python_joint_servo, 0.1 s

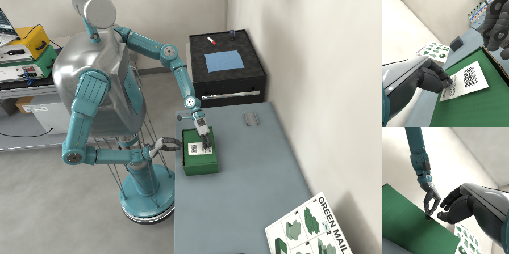R joints -35 13 -13 99 24 53 -20, 309 -225 106, 95 -3 -31, 31 -1 95, 14, tips 15 33 124, 21 61 125, 4 62 125. L joints 74 -12 -121 56 -32 -3 122, 441 -230 89, 13 -36 -92, -30 88 -38, 0, tips 14 -48 121, 22 -49 125, 4 -48 123. Torso joints 434. Base. Camera 407 -996 988, -2 71 -70, 99 -6 -9
right.servo_j([-0.615, 0.220, -0.231, 1.727, 0.424, 0.922, -0.355])
right.gripper.move(0.014)
right.move_thumb(0.015, 0.033, 0.124)
right.move_index(0.021, 0.061, 0.125)
right.move_middle(0.004, 0.062, 0.125)
left.servo_j([1.292, -0.207, -2.107, 0.984, -0.565, -0.045, 2.127])
left.gripper.move(0.000)
left.move_thumb(0.014, -0.048, 0.121)
left.move_index(0.022, -0.049, 0.125)
left.move_middle(0.004, -0.048, 0.123)
torso.move(0.434)
base.move(0.000, 0.000, 0.000)

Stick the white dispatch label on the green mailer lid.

right.servo_j([-0.612, 0.221, -0.230, 1.725, 0.426, 0.919, -0.354])
right.gripper.move(0.013)
right.move_middle(0.004, 0.061, 0.125)
left.servo_j([1.268, -0.208, -2.094, 0.955, -0.578, -0.025, 2.117])
left.move_thumb(0.020, -0.074, 0.106)
left.move_index(0.018, -0.027, 0.112)
left.move_middle(0.005, -0.039, 0.118)
